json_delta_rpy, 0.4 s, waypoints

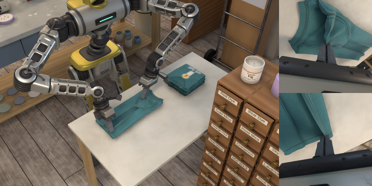R 426 -226 40, 35 1 -93, 93 3 35, 2. L 356 27 40, -1 -34 -94, 31 -90 32, 2. Base. Camera 1236 -658 1139, -58 43 -70, 62 79 -2

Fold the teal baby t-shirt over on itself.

{"right": {"position": {"x": -10.2, "y": 0.6, "z": -9.8}, "rotation": {"roll": 0.2, "pitch": -4.3, "yaw": -0.1}, "grip": 0.00}, "left": {"position": {"x": -4.4, "y": -0.2, "z": -5.3}, "rotation": {"roll": -0.1, "pitch": 0.0, "yaw": 0.0}}}
